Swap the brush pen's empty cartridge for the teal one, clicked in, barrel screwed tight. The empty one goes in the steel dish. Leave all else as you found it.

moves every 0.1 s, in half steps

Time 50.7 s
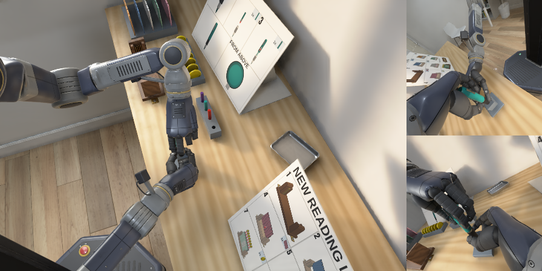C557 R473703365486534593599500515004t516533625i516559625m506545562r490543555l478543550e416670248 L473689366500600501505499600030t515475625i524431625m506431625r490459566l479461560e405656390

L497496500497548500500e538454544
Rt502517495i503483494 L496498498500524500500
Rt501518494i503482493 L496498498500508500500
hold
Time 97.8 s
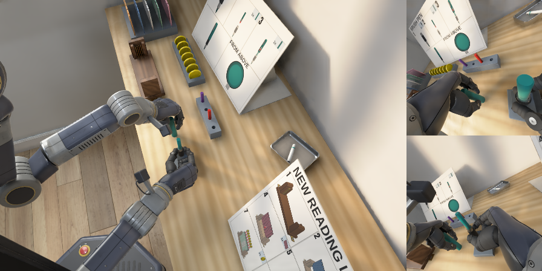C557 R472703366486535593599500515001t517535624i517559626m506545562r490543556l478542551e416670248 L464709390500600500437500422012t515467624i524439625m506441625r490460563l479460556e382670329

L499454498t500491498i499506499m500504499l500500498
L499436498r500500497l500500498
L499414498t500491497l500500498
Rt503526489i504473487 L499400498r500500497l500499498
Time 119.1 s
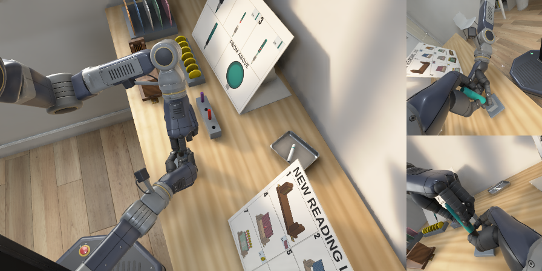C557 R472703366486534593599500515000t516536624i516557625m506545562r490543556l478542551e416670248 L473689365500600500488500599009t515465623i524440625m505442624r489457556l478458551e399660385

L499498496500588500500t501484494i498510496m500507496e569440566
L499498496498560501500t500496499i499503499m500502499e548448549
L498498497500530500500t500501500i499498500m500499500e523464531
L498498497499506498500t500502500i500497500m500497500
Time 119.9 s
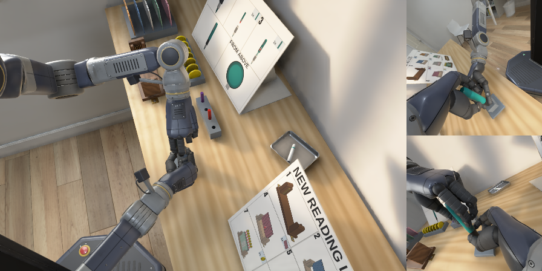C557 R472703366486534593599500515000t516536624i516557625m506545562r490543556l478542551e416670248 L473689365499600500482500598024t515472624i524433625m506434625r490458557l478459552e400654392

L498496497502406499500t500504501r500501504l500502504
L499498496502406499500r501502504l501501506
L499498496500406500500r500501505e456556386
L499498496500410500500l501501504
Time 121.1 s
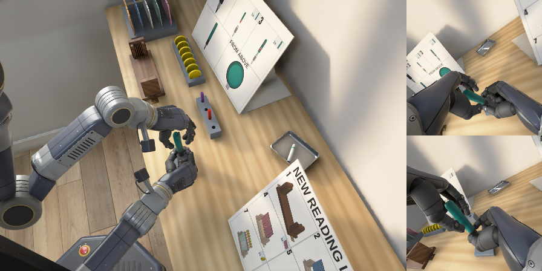C557 R472703366486534593599500515000t516536624i516557625m506545562r490543556l478542551e416670248 L472689365500600498416499446029t515475625i524431625m506432625r490460565l478461560e390666315

L498502494504406502500
L500500493504410502500t500496500i500503500m500503500
L501498494503430500500t500494500i500510500m500505500
L500498497501454502500i500504500
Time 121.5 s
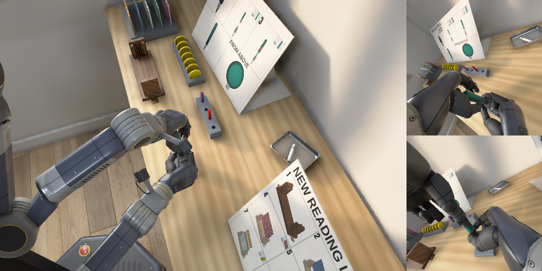C557 R472703366486534593599500515000t516536624i516557625m506545562r490543556l478542551e417670248 L473688365500600500461500408020t515471625i524437625m506435625r490460565l478461560e398656299

L499500496501476502500t500495500i500505500m500505500
Lt500500499i500503500m500505500
Lt501489497i499506499m500504499l501500499
Lt503475490i498511496m499509495r500499498l501500497
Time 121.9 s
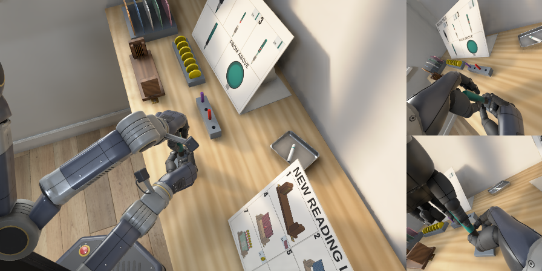C557 R472703366486534593599500515000t516536624i516557625m506545562r490543556l478542551e416670248 L473689365500600500467500406012t515468624i524441625m506440625r490460565l479461559e400655297

Lt504465484i497515493m499513492r500500497
L499498498t504469485
L499496498500506500500t504469486i497516494m500513494r500500497l501500498
L499496498500516500500r500500497l501500498
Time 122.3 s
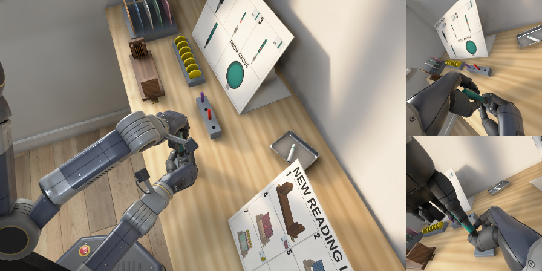C557 R472703366486534593599500515000t516536624i516558625m506545562r490543556l478542551e416670248 L473689365499600500464500407010t515465623i523442625m506441624r490460562l479461556e400655297

L496498498500538500500t503471487i497515494m500512494l500500498
L496500498500568500500t502475490i498512495m499509496r500499497l500500498
L498500497499588498500t502480493i498510496m500507497l500500498
L499500498499594498500t501483494i499508497m500505498r500499497l500499498
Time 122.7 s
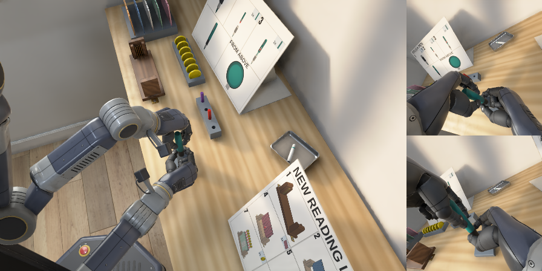C557 R472703366486534593599500515000t516536624i516557625m506545562r490543556l478542551e417670248 L472689365500600500422500437010t515465624i524441625m506441624r490459559l479460553e392662306

L499500498500596500500t501485495i498507497r500499498l500499498e480544594
L500498497500598500500t501487496m500504498
L500498497499598498500i498508497r500499499l500499499
L500498497499598498500t501484494i498510496m500506497r500499499l500499499
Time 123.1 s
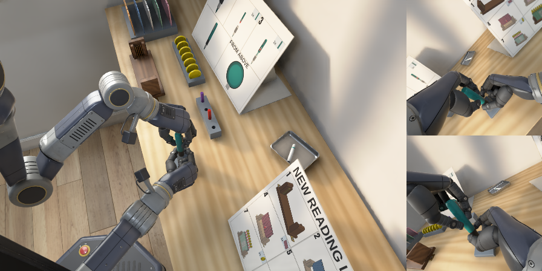C557 R472703366486534593599500515000t516536624i516557625m506545562r490543556l478542551e417670248 L473689365499600500400499505010t515466624i523441625m506441624r490458557l478459552e389671329

L499498496499596498500t501480493i498511496m500507497r500499499
L499498496499596498500t502479492i498512496m500508497r500499499e498492663
L499500496499598498500t502477491i498513495m500509496
L496500495500598500500t502478491
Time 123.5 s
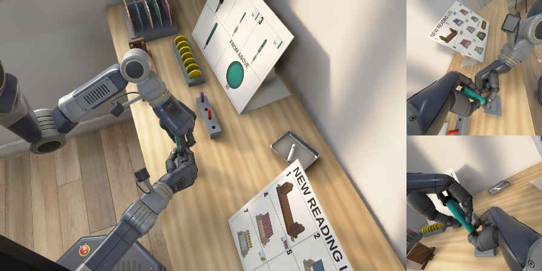C557 R472703367486535593599500515000t516536623i516557625m506545562r490543556l478542551e417670248 L473689365500600501429499570009t515465623i524441625m506441624r490457556l478459551e389670363

L496500495500596500500t502480492i498512495m499508496
L499500496497596500500t502481493i498511496
L499498496497596500500t502482493i498510496m500507496
L499498496497596500500t502483494m500507497e570440575
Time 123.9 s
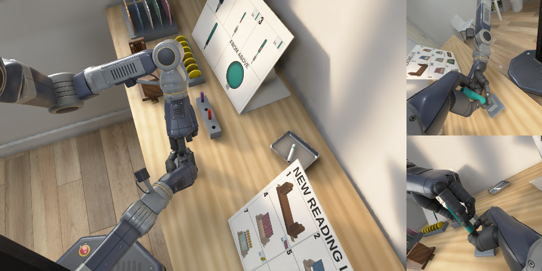C557 R472703366486534593599500515000t516536623i516557625m506545562r490543556l478542551e416670248 L473689365500600500493500600009t514465623i524441625m506441624r490457556l478459551e400660385

L501498494497582500500t501491497i499506498m500504498e562434571
Rt503528487i506469482 L499498496500552500500t500499500i500501500m499501500e541446552
L496498495500524500500t500501500i500499500m500499500e519468529
L498498497500502500500t500502500i500497500m500497500
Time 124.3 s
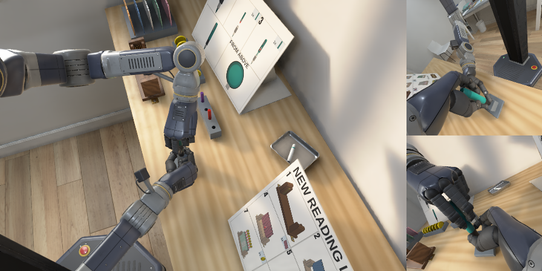C557 R472703366486534593599500515000t516536624i517557625m506545562r490543556l478542551e416670248 L473689365500600500527500596013t515467624i524440625m505440624r490457556l478459551e409648396

Rt503530486i506468481 L498498497500474500500t500503500i500496500m500496500
Rt504530486 L498498497500438500500t500506500i500493500m500493500r500501502l500501501
L498496497500414500500t500507500i500494500r500501504l500501504
L498496497502406499500m501496500l500501503e421550447
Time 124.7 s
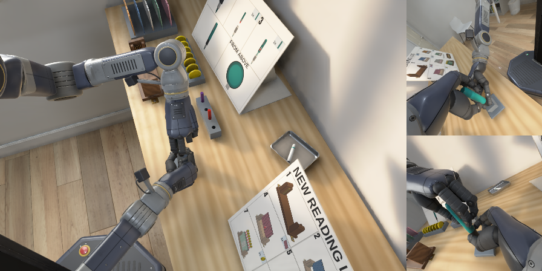C557 R472703367486535593599500515000t516536624i517557625m506545562r490543556l478542551e416670248 L473689365499600500477500597026t514473624i524433625m505433624r490459559l478460553e399655391

L499498496502406499500t500503501m501498501r500501506l501501505
L498498494500406500500l501500503e442558398
L498498494500408500500i499499500r500500504l500499503
L499498496500412500500t501500500r500500502l500500502
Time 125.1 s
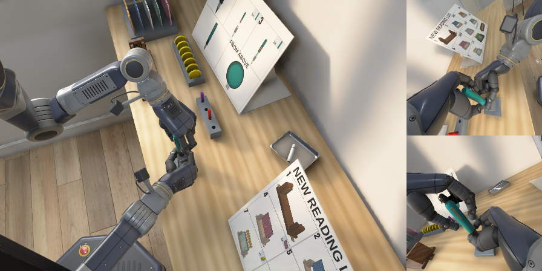C557 R472703366486534593599500515000t516536624i517557625m506545562r490543556l478542551e416670248 L473689365500600499419500559029t514475625i524431625m506432625r490459564l478460557e386667370

L498498497503420500500r500500502
L500496497503432500500
L502496496500440500500l500501501e541502343
L498500494501444502500e527488371
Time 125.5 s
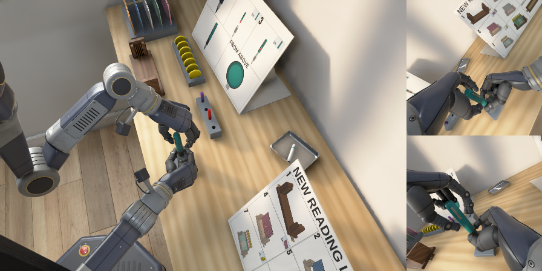C557 R472703367486534593599500515000t516536624i517557625m506545562r490543556l478542551e417670248 L473688365501600499401501510029t515475624i523431625m506432625r490459565l478461559e390672336

L494504492502436503500l501500501e499480404
L494504495501420502500e489474408
L496502495501408502500e500464403
L499500496501406502500
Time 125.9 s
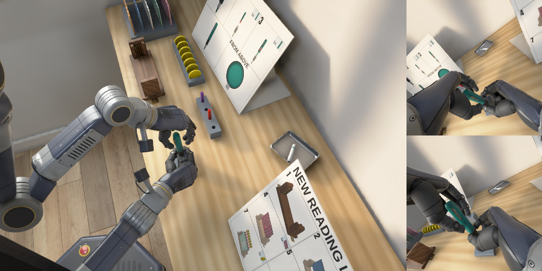C557 R472703366486535593599500515000t516536624i517557625m506545562r490543556l478542551e416670248 L473689365500600499414499449029t515475624i523431625m506432625r490459566l479461560e391665313

L499500496501406502500
L498500494501408502500t500498500i500501500m500502500
L500498493503424500500t500495500i500509500m500505500e547450436
L501498494504448502500i500510500m500505500
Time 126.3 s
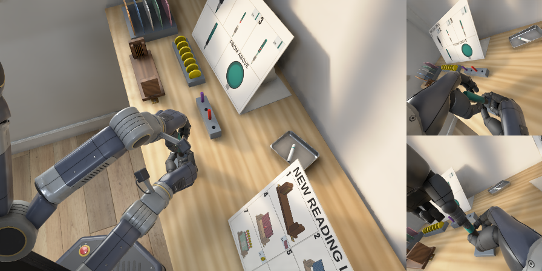C557 R472703367486534593599500515000t516536624i517557625m506545562r490543556l478542551e417670248 L472689365501600499460499408022t515472624i523436625m506435625r490459566l479460560e399654296

L500498497503472500500t500495500i500505500m500505500
Lt500496500i500503500m500505500
Lt500498499m500501499
Lt501485495i499507498m500505497r500500499l500500499
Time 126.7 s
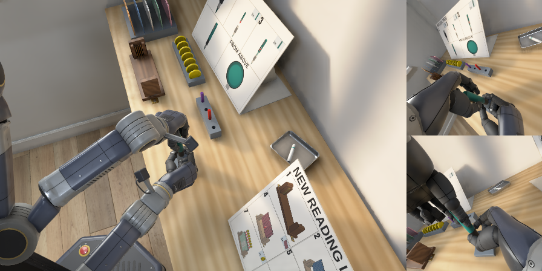C557 R472703367486534593599500515000t516536624i517557625m506545562r490543556l478542551e416670248 L473688365501600500467500406016t515470624i523441625m506439625r490459566l479460560e401652294

Lt503473489i498513495m499511494r500500497l500500497
L498498497501508502500t504465484i497516493m499514493
L498498497501520502500t504464482i497517492m499514493r500500497l501500497
L496500498500550500500i497518492m499516492r500500497l501500498
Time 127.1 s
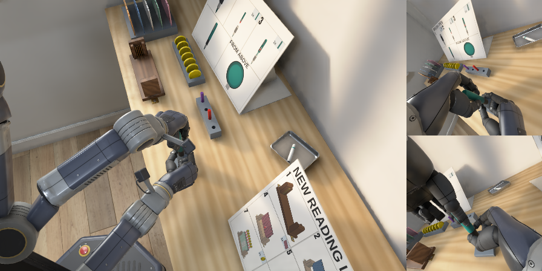C557 R472703367486534593599500515000t517536624i517557625m506545562r490543556l478542551e416670248 L473689365500600500456500410010t516466623i523443624m506441623r491459562l479460556e400653295

L496500498498582501500t504467484i498517493m499515493l500500498
L497500500498600501500t503470486i498515494m500514494r499500497l500500498
L497500500500606500500t502474489i497513495m501512495l500500498
L499498498499606498500t501478491i497510496m501509496r500499497l500499498
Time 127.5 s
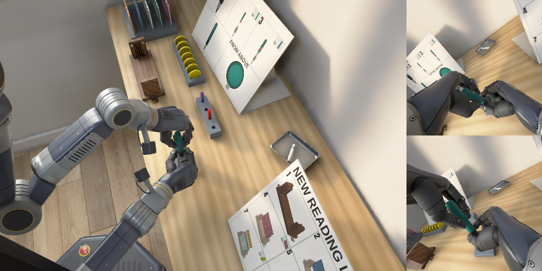C557 R472703367486535593599500515000t517537624i517557625m506545562r490543556l478542551e417670248 L473689365499600500407499463009t516466623i524443625m506441624r490460559l479460553e391665312

L499498498499606498500t501482494i497508497m500508497l500499498
L499498498499606498500t500486495i498507497m500506497r500499498l500499498
L499500498500606500500t500489497i498506498m500505498r499499498
L499498498500606500500t500490497l500499499
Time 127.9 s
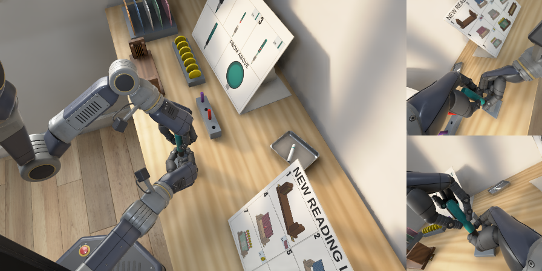C557 R472703367486535593599500515000t517537624i517557625m506545562r490543556l478542551e417670248 L473689365499600501409499541010t516466623i524442625m506441624r490458556l478459551e388672346

L498498497499606498500t500487496i498508497m500506497r500498499
L498498497499606498500t500484495i498510496m500507497
L498498497497604500500t501483494i498511496m500508496e546446633
L499498498497604500500t501481493i498512495m500509495
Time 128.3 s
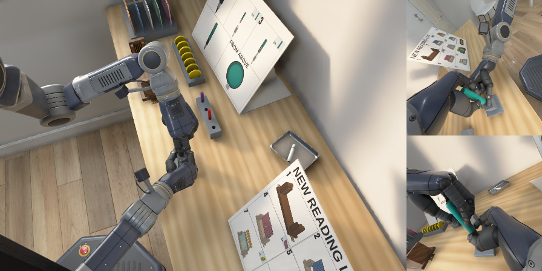C557 R472703367486535593599500515000t517537624i517557625m506545562r490543556l478542551e416670248 L472689365499600500464499593009t515466623i524442625m506441624r490457556l478458551e394664379

L500498497499604498500t501483494i498510496m500508496
L500498497499582498500t500493498i499505498m500504498
L499498496499548498500t500501500i500499500m499500500e538466534
Lt500502500i500498500m500498500
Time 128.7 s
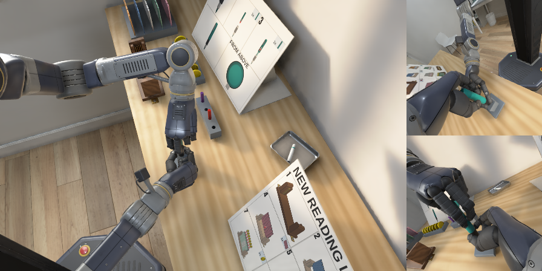C557 R472703367486535593599500515000t517537624i517557625m506545562r490543556l478542551e416670248 L473689365500600500514500599012t515467623i524441625m505440625r490457556l478458551e406654391

L498498497500496500500t500503500i499497500m500497500e497488512
L498498497500460500500t500504500i499497500m500496500e468510497
L498498497500422500500t500506500i500492500m500493500r500501502l500501501
L499498496500402500500t500505501i500491500r500502506l501502505
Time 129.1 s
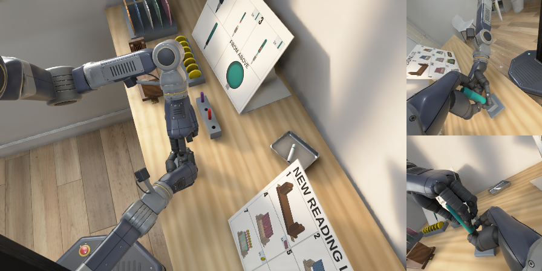C557 R472703367486535593599500515000t517537624i517557625m506545562r490543556l478542551e416670248 L473689365500600500474500597023t515472623i524434625m506434624r490457557l478459552e399657389

L499496496500398500500i500494500m501496501r500501504l500501504e436560400
L498498494500398500500t500502501i500498500r500503504l500501502
L498498494500398500500i500501500r500502504l501502503
L499496496503404500500
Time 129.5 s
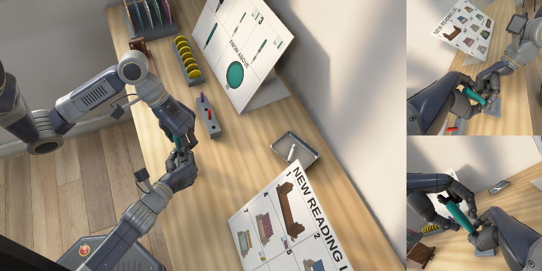C557 R472703367486534593599500515000t516537623i517557625m506545562r490543556l478542551e417670248 L473689365500600499413501550029t515475625i524431625m507431625r490461563l479461556e387670362

L500496497503412500500
L499496496502414499500r500500502l500500501e516500337
L496498495501408502500
L494504495501402504500r500499501l500499501
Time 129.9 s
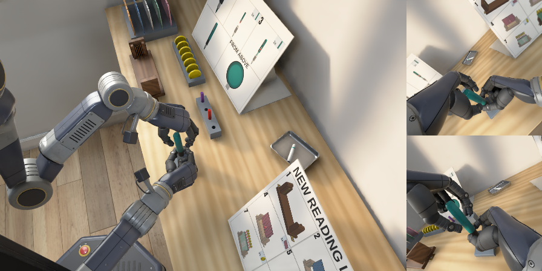C557 R472703367485534593599500516000t516537624i517557625m506545562r490543556l478542551e416670248 L473688365500600499402500482029t515475625i524431625m507431625r490461565l479462558e389670328

L495502496502398503500r500499501
L497500492503398500500l500499501e513460406
L500500493503398500500e534454408
L502500493503406500500l500500501
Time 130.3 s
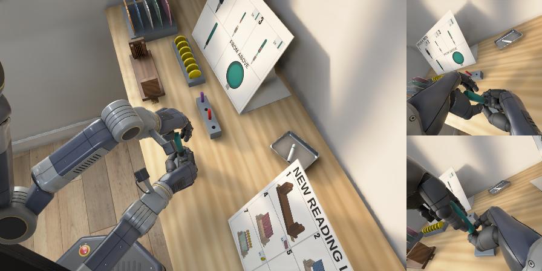C557 R472703367485534593599500516000t516537624i517557625m506545562r490543556l478542551e417670248 L472689365501600499443499418029t515475625i524431625m507431625r490460566l479461559e392662306

L501498494503432500500
L501498494503460500500
L499498496501482502500
hold
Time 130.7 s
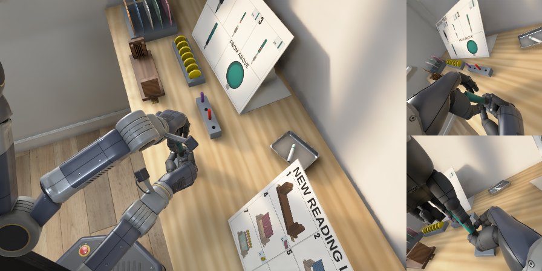C557 R472703367485534593599500515000t516537624i517557625m506545562r490543556l478542551e417670248 L473688366500600500467500405029t515475625i524431625m507431625r490460566l479461560e399657299

hold
hold
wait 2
L500498493
hold
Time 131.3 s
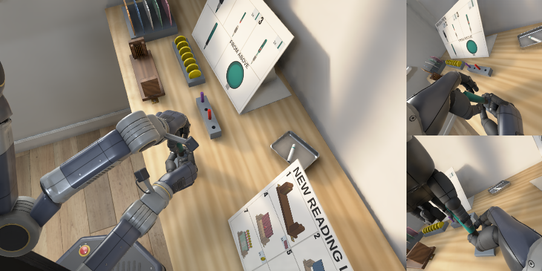C557 R472703367486534593599500515000t516537624i517557625m506545562r490543556l478542551e417670248 L473689365500600500467500406029t515475625i524431625m507431625r490460566l479461560e399657299

hold
hold
L496498495
L495498494t500495500i500503500m500505500
Lt500494500i500509500
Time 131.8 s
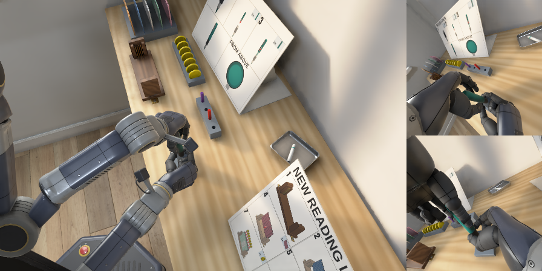C557 R472703367485534593599500515000t516537624i517557625m506545562r490543556l478542551e417670248 L472689364500600500467500406025t515473625i524433625m507434626r490460566l479461560e399657299

Lt500494500i500504500m500506500
Lt500495500i500505500m500506500
Lt500496499m500502499
Lt501481493i499510497m499508496r500500498l500500498
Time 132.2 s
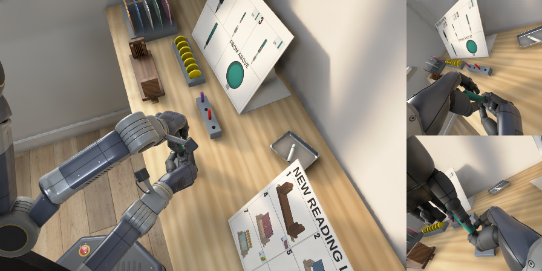C557 R472703367485534593599500515000t516537624i517557625m506545562r490543556l478542551e417670248 L472689365500600499467500406014t515468624i524439625m507439625r490460566l479461560e399656299

Lt503469486i497515494m499515492r500500497l501500497
L498498497t503469485i497515493m499516492
Rt504531485i506468482 Lt502477491i498511496m499513495r500500497l501499497
Lt501481493i499509497m499511496r500500497
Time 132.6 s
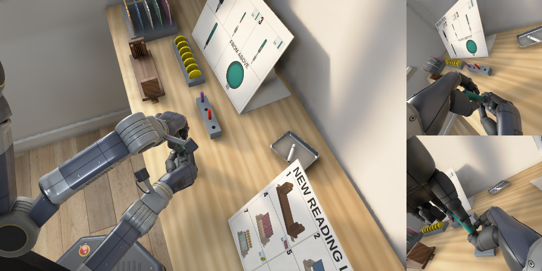C557 R472703367485534593599500516000t516537624i517557625m506545562r490543556l478542551e416670248 L472689364500600500467500406010t516465624i523441624m506440625r490460562l479460556e398657299

Lm500510496l500500498
Lr500500497l500500498
Rt504530486i506469482 L498498497500510500500t501479492m500511495l500500498
L498498497500528500500r500500497l500499498
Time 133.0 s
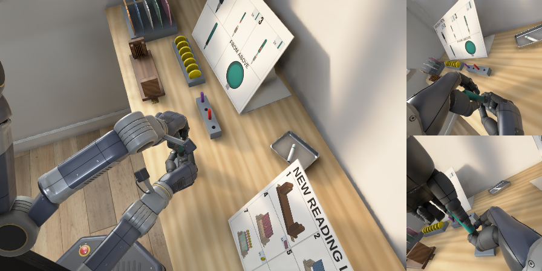C557 R472703367485534593599500516000t517537624i517557625m506545562r490543556l478542551e416670248 L472689364500600500461500408010t516465624i524441624m506440625r491460559l479460553e398657299

L496500495500556500500t501478491i498509497l500499498
Rt504529486i506470483 L495500496500582500500t501477490i498510496m499512494r499499498
L498498497500594500500t501473488i498512495m499514493l500499499
L500498497500598500500t502469485i497514494m500516492l500499499
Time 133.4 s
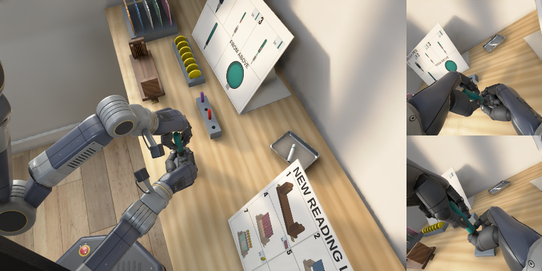C557 R472703367486534593599500515000t516537624i516557625m506545562r490543556l478542551e417670248 L472689364499600500415499447008t517464623i524442624m505440625r490459557l478459551e389664311

L500498497500598500500t502468484i497515494m500517491r500499499e493536592
L500498497499596498500t502467483i497516494m500519490
L500498497499596498500r500498499
L499498496499598498500t500468484i497514494
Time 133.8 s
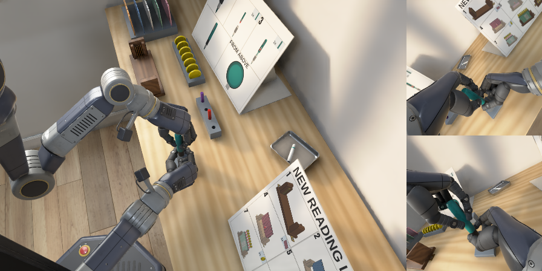C557 R472703367486534593599500515000t517537623i516557625m506545562r490543556l478542551e417670248 L473689365500600501402500517008t518465624i525444624m511440625r490458556l478458551e388671334

L498498494498598501500t499470486i497511495m494515492
L497498492498594501500t497474489i497508496m495513494e509486653
L498498494497566500500t496478491i498507497m497511495
L498498494497536500500t495480492
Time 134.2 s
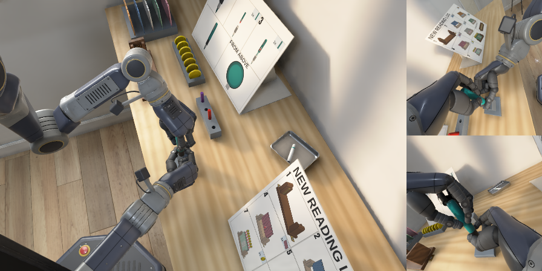C557 R472703367486535593599500515000t518537624i516557624m506545562r490543556l478542551e416670248 L473689365500600500427500568006t521463623i524443624m506440625r490457556l478458551e390670362

L497498492499516498500t493482493i498508497m500512495
Lt491481492
hold
Ri507469483
Rt502523490i505476488 Lt490482492m500510495
Rt500508498i501491497 Lt488485494i499506498m500508496
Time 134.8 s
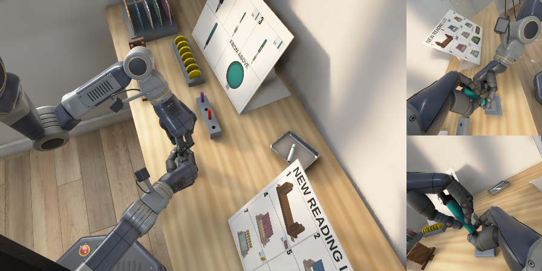C557 R472703367486534593599500515000t518537624i516557625m506545562r490543556l478542551e416670248 L473689365500600500430500571007t521464623i524443624m506441625r490457556l478458551e391669365

Rt500499500i500501500 Lt489488495i499504498m500507496
Rt500498500i500502500 Lt490489496i499503499m501506497
Rt500498499i500502499 Lt492491497i500501500
Rt500497499i500501499 Lt494491497i500499501m501507497
